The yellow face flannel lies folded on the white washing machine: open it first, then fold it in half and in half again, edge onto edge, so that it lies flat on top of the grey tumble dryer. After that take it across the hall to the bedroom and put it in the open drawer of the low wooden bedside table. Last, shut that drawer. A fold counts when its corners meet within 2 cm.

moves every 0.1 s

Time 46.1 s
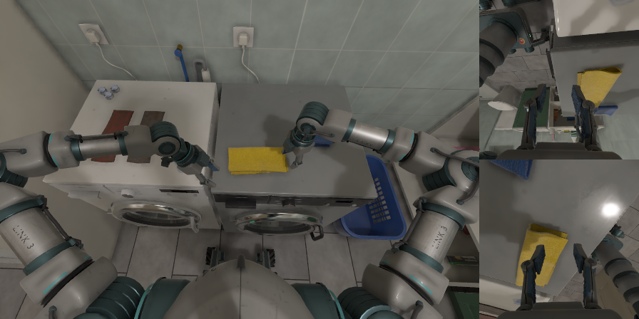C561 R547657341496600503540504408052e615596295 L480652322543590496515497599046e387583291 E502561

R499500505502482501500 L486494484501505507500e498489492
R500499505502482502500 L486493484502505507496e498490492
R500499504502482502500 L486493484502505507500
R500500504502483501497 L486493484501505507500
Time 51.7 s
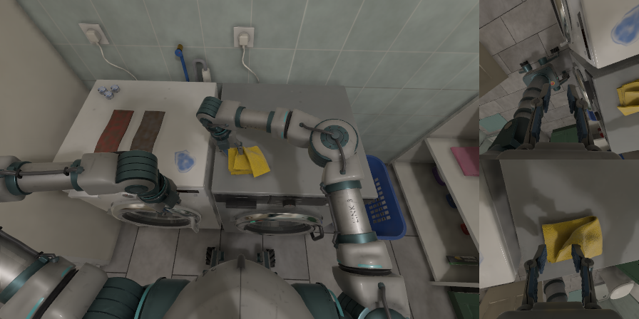C561 R497660351526597501597474501045e555596315 L455641294500600500545500589030e380572273 E502561

R499473498500500505500
R510483497500500510504
R523494497500500515500
R531500497499500519504
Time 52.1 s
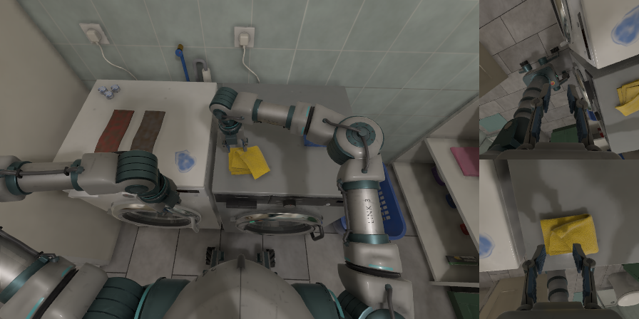C561 R500654350513599501599487501049e566594314 L455641294500600500545500589030e380572273 E502561

R535503496499500520500
R535504496499500520500
R533504496500500519500
R531503496500500518500
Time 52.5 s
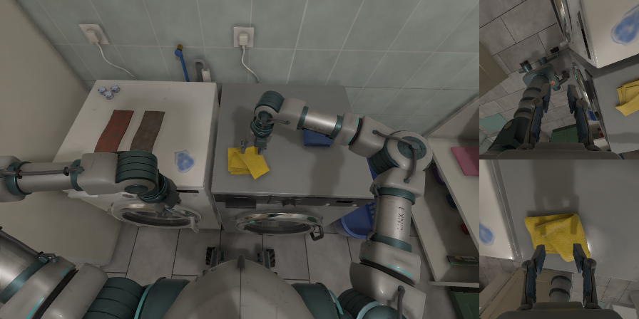C561 R515657349481598501598519501050e593600310 L454641294500600500545500589030e379572273 E502561

R520501497499500511500
R507500499499500504503
R499499499500500500503
hold
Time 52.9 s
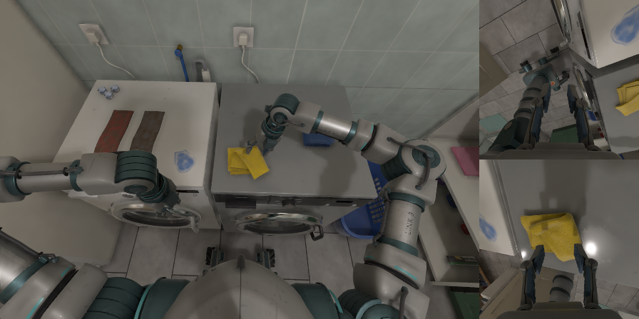C561 R518657348474597500597526501053e601604306 L454641294500600500545500589030e379573273 E502561

R500498499500500500500
hold
hold
hold
R498499498499507499497
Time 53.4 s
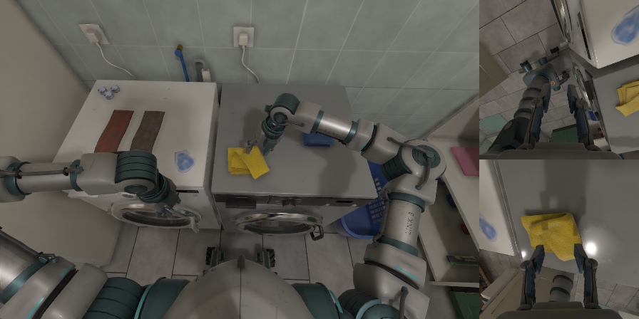C561 R518657349474597500597526501053e601604306 L454641294500600500545500589030e379573273 E502561

R495500497498514498500e492492503
R493500496498517498500e490492504
R493499496498518498500
R494500496497518498500
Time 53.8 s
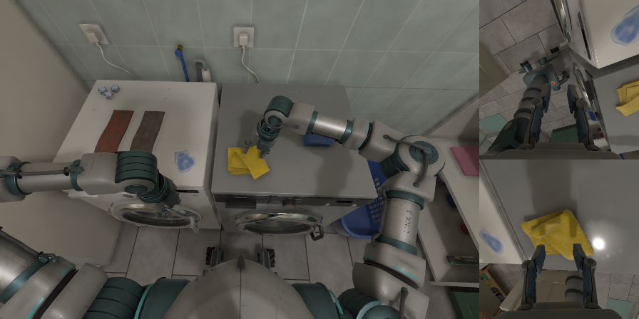C561 R516658348478597503595522478050e598601307 L454641294500600500545500589030e379573273 E502561

R494500497497518498500
R494500496498518498497
R494499496498517498500
R494499496498517498500
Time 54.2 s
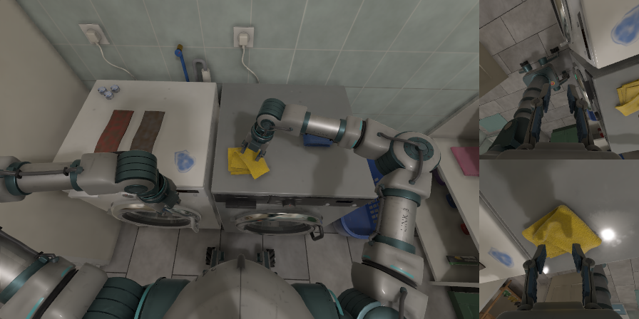C561 R513658347482598505586518453047e595599309 L454641294500600500545500589030e379573273 E502561

R494500496498517498500
R494500496498517498500
R494499496497517498500
R494499496497517498500
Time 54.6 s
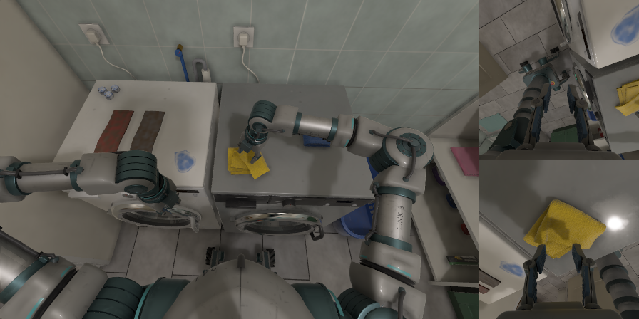C561 R510658345487599505572513432047e590597310 L454641294500600500545500589030e379573273 E502561

R494500496498518498497e486492503
R494500497498518498500e486492503
R494499496498518498500e487495503
R495500496498517498500e487500504
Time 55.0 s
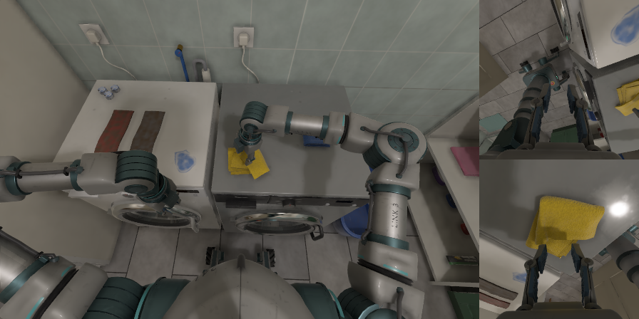C561 R507659344491600505551509415044e585594311 L454641295500600500545500589030e379573273 E502561

R495500496498517498500e488498503
R494499496497517498500e486497503
R494499496498517498497e487499503
R494500496498517498500e488501503
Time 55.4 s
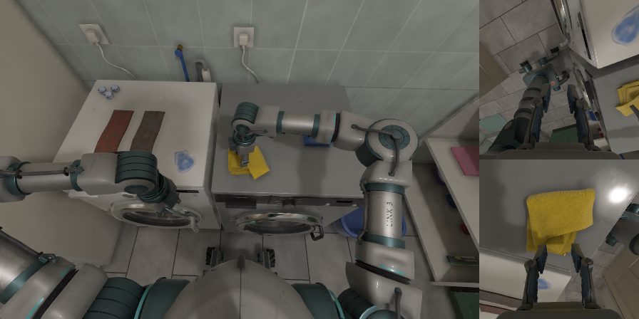C561 R504659343496600503528504404043e580593312 L454641294500600500545500589030e379572273 E502561

R494499496498518498497e486499503
R494500496497518498500e487498502
R495500496498516498500
R497499497499510498500
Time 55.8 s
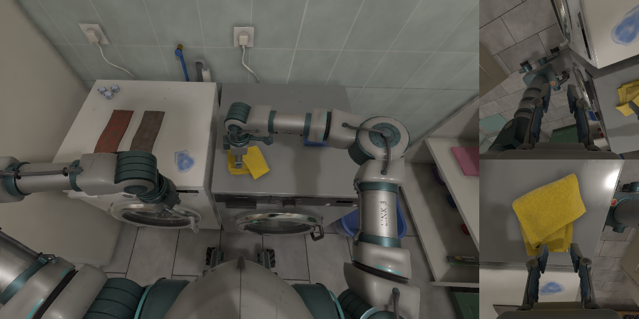C561 R501660341500600500503500400040e576591313 L454640294500600500545500589030e379572273 E502561

hold
hold
hold
hold
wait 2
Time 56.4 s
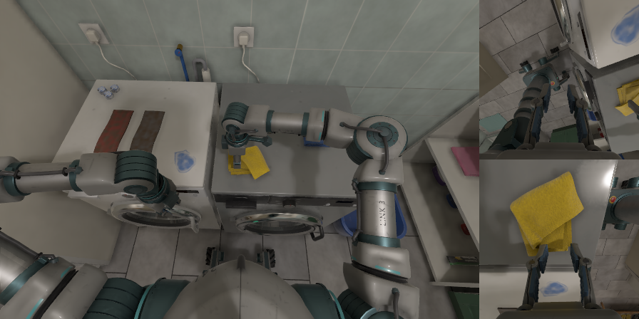C561 R501659341501600500500500400040e575591312 L454640294500600500545500589030e379572272 E502561

hold
R500506499506501501497
R498514500511502501500
R497516500512502501497
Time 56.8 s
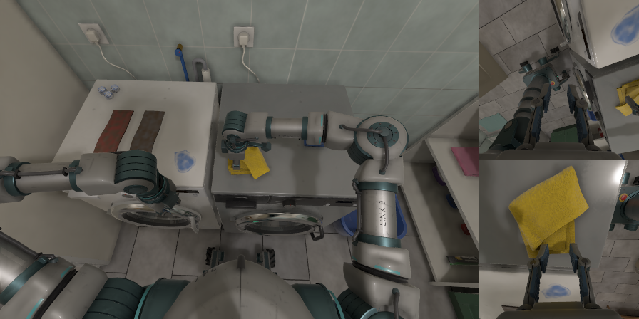C561 R500664342500599510498510401036e575591312 L454640294500600500545500589030e379572273 E502561

R497514499510502501500
R499513499
R501511499502500500488
R502506502
